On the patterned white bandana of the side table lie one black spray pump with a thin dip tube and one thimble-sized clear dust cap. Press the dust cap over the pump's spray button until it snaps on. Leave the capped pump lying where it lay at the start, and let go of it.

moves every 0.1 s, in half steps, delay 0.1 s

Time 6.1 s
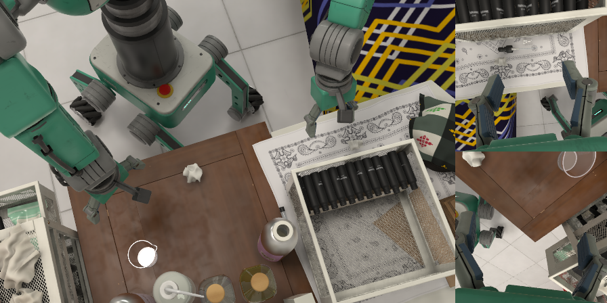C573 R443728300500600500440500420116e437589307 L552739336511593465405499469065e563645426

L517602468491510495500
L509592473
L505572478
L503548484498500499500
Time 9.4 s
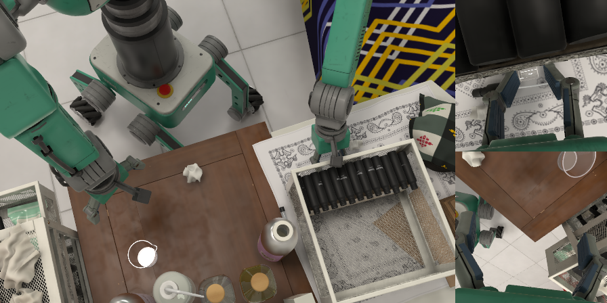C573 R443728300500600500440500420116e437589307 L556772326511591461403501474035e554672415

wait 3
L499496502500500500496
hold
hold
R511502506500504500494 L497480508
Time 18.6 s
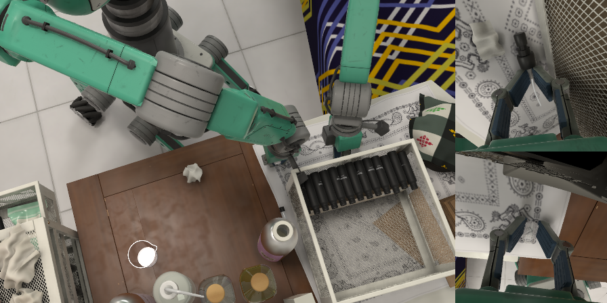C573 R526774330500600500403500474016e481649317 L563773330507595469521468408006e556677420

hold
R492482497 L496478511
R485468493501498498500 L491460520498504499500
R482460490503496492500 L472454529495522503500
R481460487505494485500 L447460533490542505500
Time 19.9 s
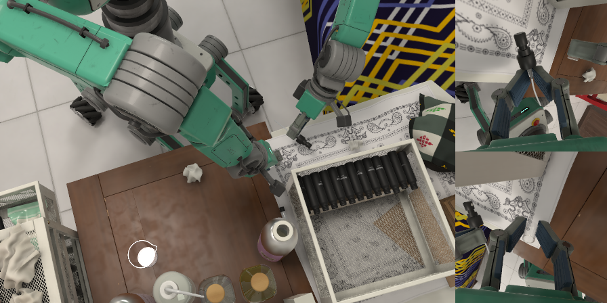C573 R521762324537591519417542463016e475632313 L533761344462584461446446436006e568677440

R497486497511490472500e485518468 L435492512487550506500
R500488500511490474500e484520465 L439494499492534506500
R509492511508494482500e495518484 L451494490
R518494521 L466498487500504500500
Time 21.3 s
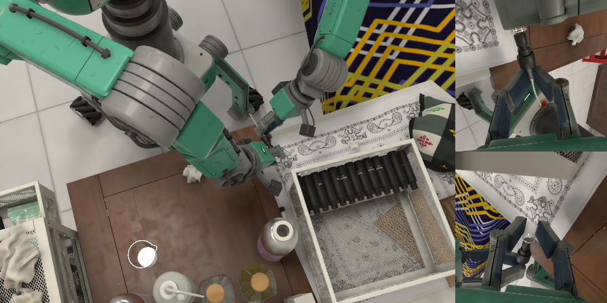C573 R524760328554579530432562461016e474635310 L516760344447579469431438461006e564685437

R496496507
R495496509
R496498507
hold
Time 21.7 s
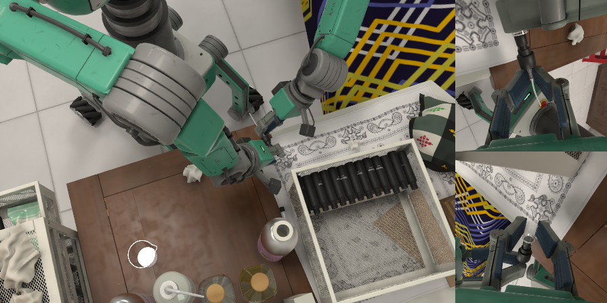C573 R523760329554579530432562461016e475635311 L516760344446579470431438461006e564685437

R496498505
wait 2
R497498501
R500498500
R501500498
R501498498
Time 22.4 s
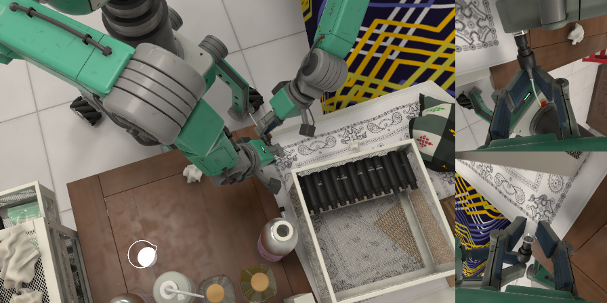C573 R524760328554579530432562461016e475635311 L516760344446579470431438461006e564685437

R500498500
R497498503
R496496507
R495496509
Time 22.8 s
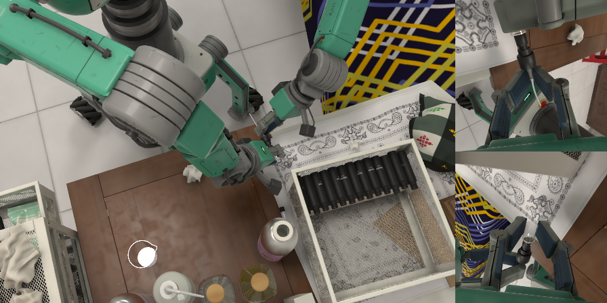C573 R524761328554579530432562461016e475635310 L516760344446579469431438461006e564685437

hold
hold
hold
R497496501
R500496500
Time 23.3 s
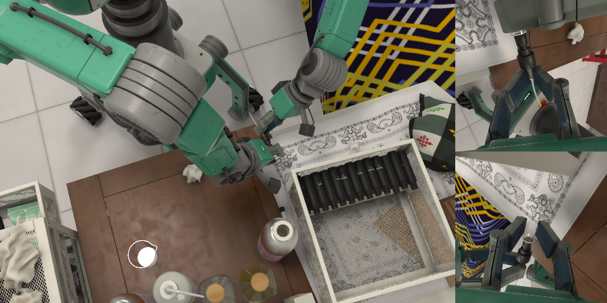C573 R524760329554579530432562461016e475635311 L516760344446579470431438461006e564685437

R501498496
hold
hold
hold
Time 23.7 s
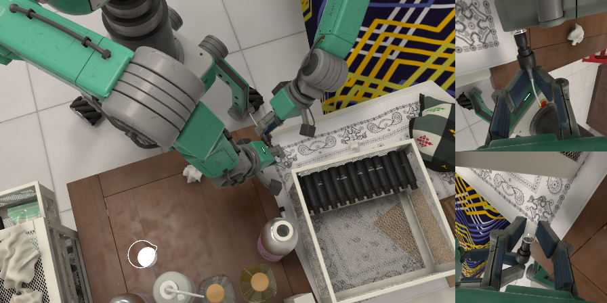C573 R524761328554579531432562461016e474635310 L517760344447579469431438461006e564685437

R497496503
hold
R499496502
hold
hold
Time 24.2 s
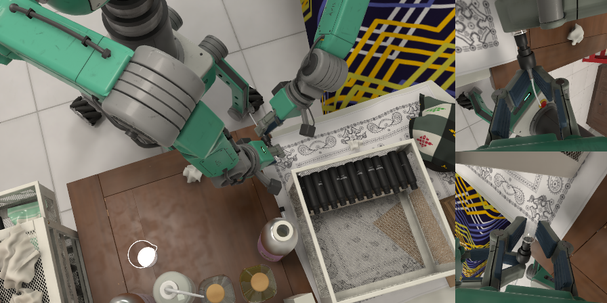C573 R524760328554579530432562461016e474635310 L516760344447579469431438461006e564685437

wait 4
R497496503
hold
R496496505
hold
hold
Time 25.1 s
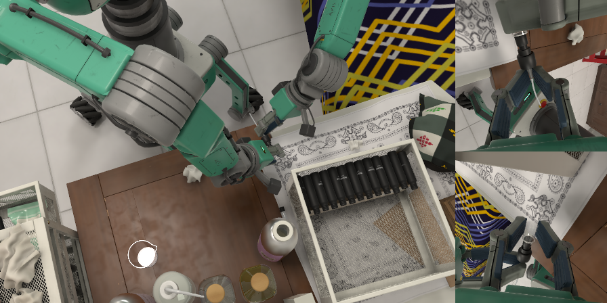C573 R523760328554579530432562461016e475635310 L516760344447579469431438461006e564685437

R499498504
hold
hold
R496496505
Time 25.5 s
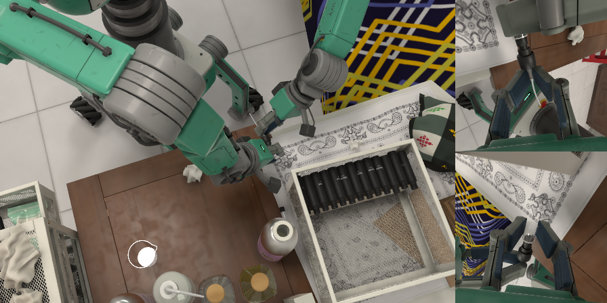C573 R523760329554579530432562461016e475635311 L516760344447579469431438461006e564685437

R492496510
R491496514
R491498514
R492498512
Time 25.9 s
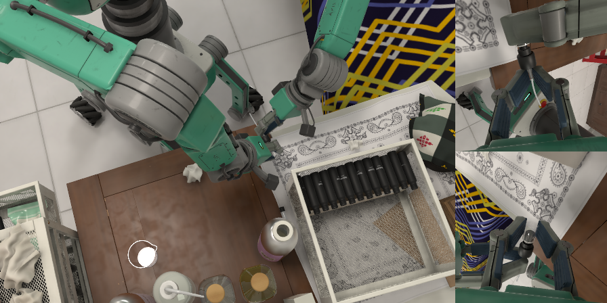C573 R522760331554579530432562461016e476634313 L516760344447579469431438461006e564685437

R492496512
R494496511
R495496509
R496498507
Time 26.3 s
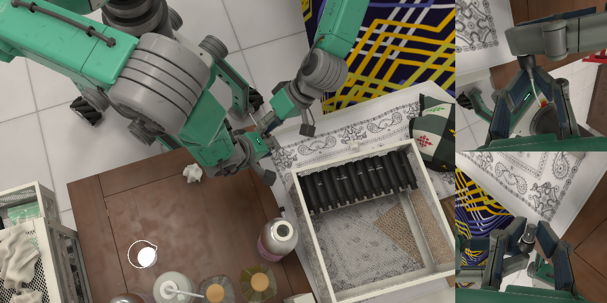C573 R521760333554579530432562461016e476634314 L516760344446579469431438461006e564685437

hold
R496498505
hold
hold
R496496505500500500517
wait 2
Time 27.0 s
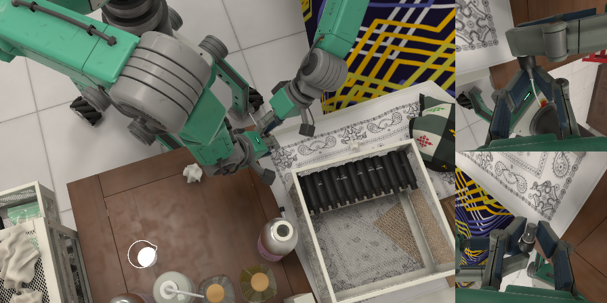C573 R521760333554579530432562461016e477634314 L516760344446579470431438461006e564685437

hold
hold
hold
R494490498
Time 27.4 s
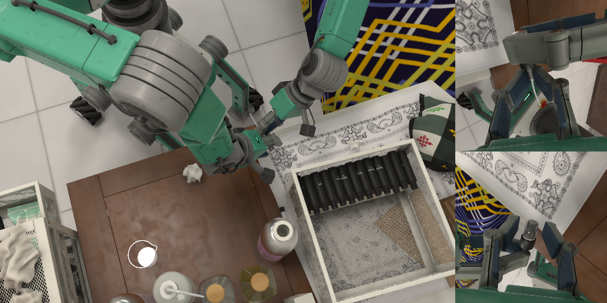C573 R520760334554579530432562461033e477634315 L517760344447579469431438461006e564685437

R485476493
R471458486 L507496504
R456442481e471446484 L519496513
R447432481e465438486 L537498514503490499500
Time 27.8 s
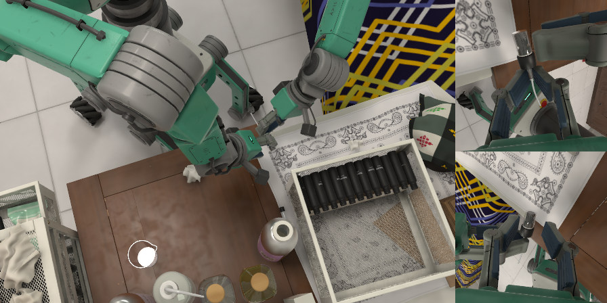C573 R515752331554579530432562461033e473625313 L519760345447579469431438461006e565685438

R444432486e459438484 L558500509508472496500
R444440490e461446485 L570502498512456496500
R452450493e465456486 L568502486515446494500
R461462496e470468490 L563504481515442492500
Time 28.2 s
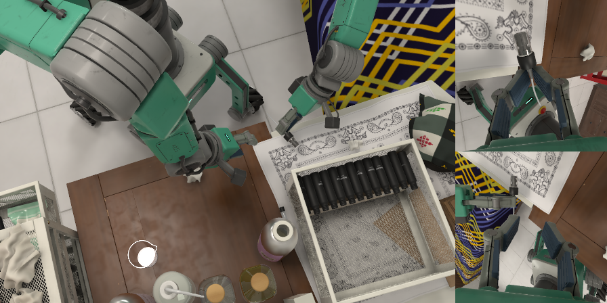C573 R504740328554579530432562461033e466614311 L531760345457582463442443442006e567681442

R472472497e477478492 L561504480516440490500
R484482499 L561502482515440492500
L561500480515440492500
L561502482515442492500e488476467
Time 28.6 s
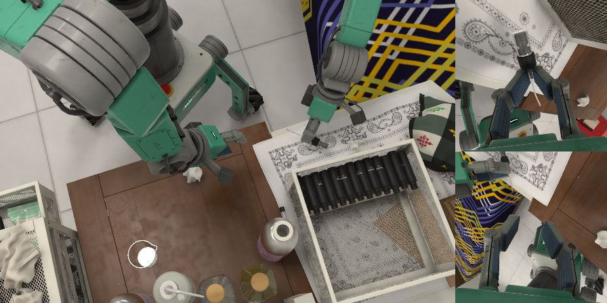C573 R499735327554579530432562461033e461608310 L546762340482589459476456414006e567670435

L563502483515440492500
L561510482515442492500
L557518474513446492500
L543530472510460495500
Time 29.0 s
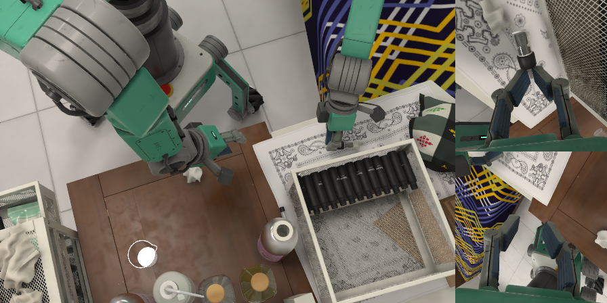C573 R499735327554579530432562461033e461608310 L558764336501594465509465407006e564668429

L523538476505480497500
L508534482501494498500
L501522490
L497510495
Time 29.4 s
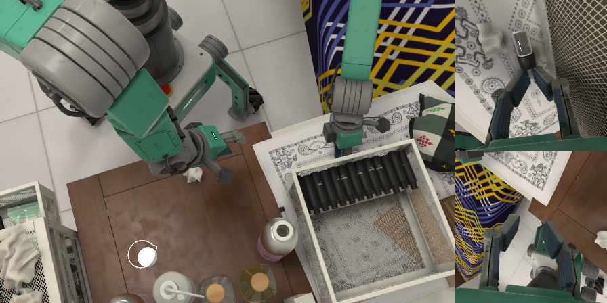C573 R499735327554579530432562461033e461608310 L563772331507595469521468408006e557675420

hold
L497498501500500500514
L499496504500500500508
hold
hold
